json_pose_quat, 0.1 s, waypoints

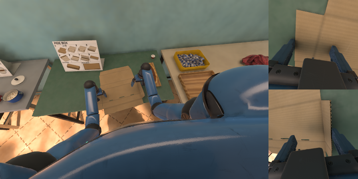R 510 -184 71, 0 28 -96, -2 -96 -28, 94. L 516 181 14, 0 -2 -100, -2 -100 1, 94. Base. Camera 91 -20 799, 45 -15 -88, -31 -95 0
{"right": {"position": [0.510, -0.184, 0.071], "rotation": [0.143, -0.990, 0.010, 0.000], "gripper": 0.094}, "left": {"position": [0.516, 0.181, 0.014], "rotation": [0.007, 1.000, -0.010, 0.002], "gripper": 0.094}, "base": [0.000, 0.000, 0.000]}

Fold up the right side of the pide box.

{"right": {"position": [0.511, -0.177, 0.073], "rotation": [0.157, -0.988, 0.010, -0.001]}, "left": {"position": [0.516, 0.181, 0.012], "rotation": [0.012, 1.000, -0.010, 0.001]}, "base": [0.000, -0.001, 0.000]}
